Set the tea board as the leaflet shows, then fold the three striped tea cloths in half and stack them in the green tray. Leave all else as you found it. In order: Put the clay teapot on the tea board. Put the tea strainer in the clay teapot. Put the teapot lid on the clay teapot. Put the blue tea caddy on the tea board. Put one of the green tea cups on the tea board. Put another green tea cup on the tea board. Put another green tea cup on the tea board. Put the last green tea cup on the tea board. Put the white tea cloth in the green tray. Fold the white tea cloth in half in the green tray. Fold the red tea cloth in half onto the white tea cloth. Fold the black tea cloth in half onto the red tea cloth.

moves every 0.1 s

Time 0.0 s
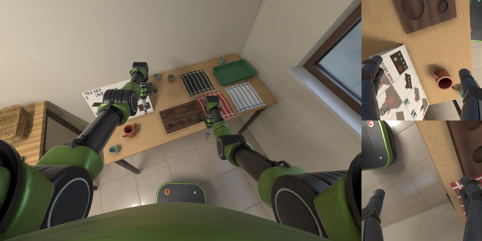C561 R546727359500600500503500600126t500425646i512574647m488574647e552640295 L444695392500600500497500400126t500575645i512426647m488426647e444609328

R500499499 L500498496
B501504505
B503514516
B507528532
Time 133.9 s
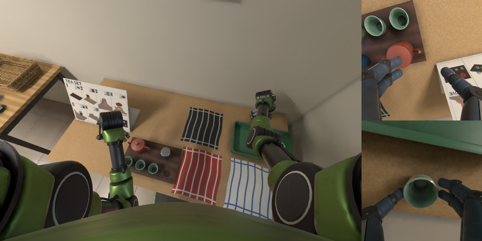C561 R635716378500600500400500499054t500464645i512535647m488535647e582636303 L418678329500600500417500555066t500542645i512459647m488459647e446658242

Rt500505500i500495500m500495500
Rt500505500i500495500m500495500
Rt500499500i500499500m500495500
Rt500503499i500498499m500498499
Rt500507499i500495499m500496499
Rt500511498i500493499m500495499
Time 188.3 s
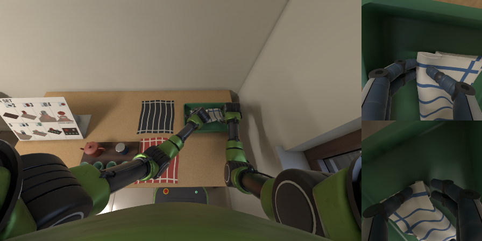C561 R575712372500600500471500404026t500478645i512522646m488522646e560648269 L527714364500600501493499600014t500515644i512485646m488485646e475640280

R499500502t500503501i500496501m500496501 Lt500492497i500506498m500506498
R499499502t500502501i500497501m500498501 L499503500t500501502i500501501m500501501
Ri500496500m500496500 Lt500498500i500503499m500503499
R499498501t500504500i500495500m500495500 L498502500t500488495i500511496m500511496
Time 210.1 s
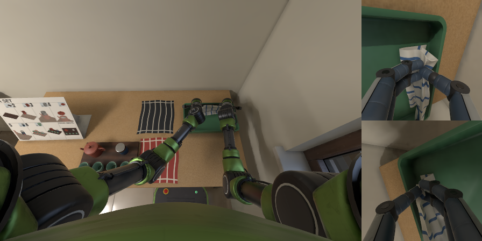C561 R577698385523587543485547413000t500493645i512504647m488504647e558650260 L526699384506590544502456590000t500504641i512495644m488494644e471643276

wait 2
R500500497 L497502497
R500501494 L497503494
R501503490501500500500 L497504490501500500500
R501505487 L497505487
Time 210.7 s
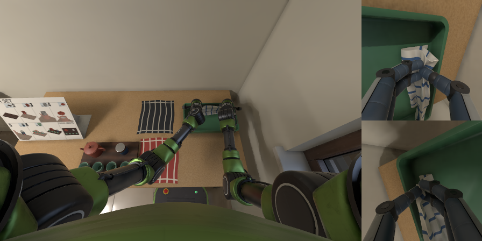C561 R577699384523587543485547413000t500493645i512504647m488504647e558650258 L526699383507589544502456590000t500504641i512495644m488494644e470643275

R501508483502501500500 L498507484
R501509482 L498510482501500500500
R501510482 L498511482
R500511484501500499500 L497512483502500500500
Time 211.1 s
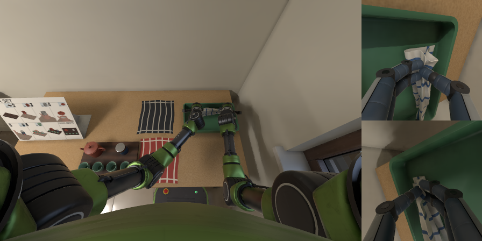C561 R577701379523587544484548414000t500493645i512504647m488504647e558651253 L526702378507589545502454589000t500504641i512495644m488494644e468645271

R500511486 L497511486
R500510489501500499500 L497510489
R501508491501500500500 L498508491
R501505493 L498506493
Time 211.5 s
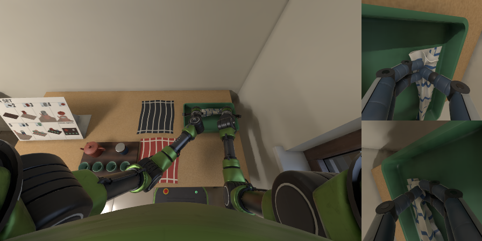C561 R577705376523586545485549414000t500493645i512504647m488504647e557651250 L526705375507588547502453588000t500504641i512495644m488494644e467646269

L498504495
hold
hold
hold
R501501497 L497501498
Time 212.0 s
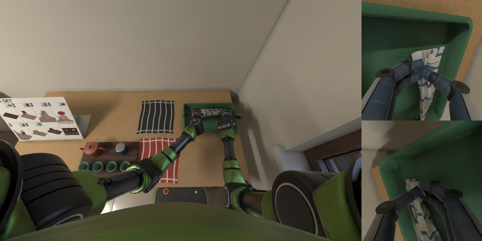C561 R577705375523586546485550415000t500493645i512504647m488504647e557651249 L526706374507588547502453588000t500504641i512495644m488494644e467646268

R501502495 L497501496
R501502491 L497502493
R501503488499500500500 L497503491
R501503485 L497504489
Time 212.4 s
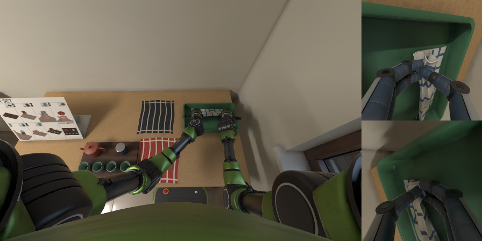C561 R578706373523586546485550414000t500493645i512504647m488504647e557651247 L526706372507588547502453588000t500504641i512495644m488494644e466647267

R501504483498500500500 L498504488
R500505482 L498504487
R501505483498501499500 L498504487
R501504485 L498504489
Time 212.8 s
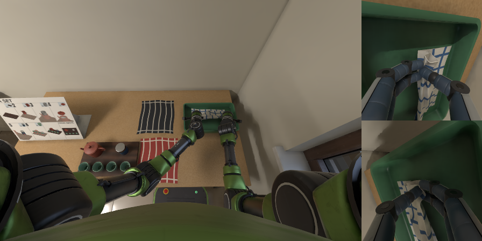C561 R578707368523587544485548414000t500493645i512504647m488504647e557652243 L526707369507588547502453588000t500504641i512495644m488494644e465647265

R501503487 L497504490
R500502490499500500500 L497503493
R500502493 L497502494
R501502495
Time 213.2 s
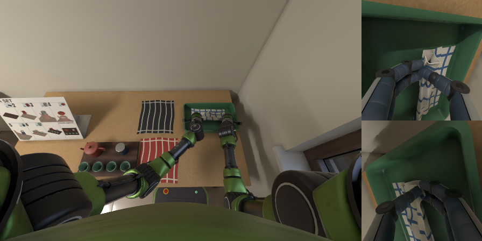C561 R578708365523587543485547413000t500493645i512504647m488504647e557652240 L526708367507588547502453588000t500504641i512495644m488494644e465648263

hold
hold
hold
R501500498498501500500 L497501498499500501500
R501500498497501501500 L497501497497500501500
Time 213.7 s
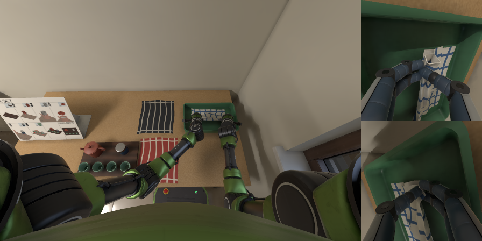C561 R578708364523587543485547413000t500493645i512504647m488504647e557652240 L526708366507588546502453588000t500504641i512495644m488494644e464648263

R501500498494501502500 L497501496493499501500
R501500497491501503500 L497501495490499501500
R501500497488502503500 L497501495487499502500
R501500497487502504500 L497502494485499502500
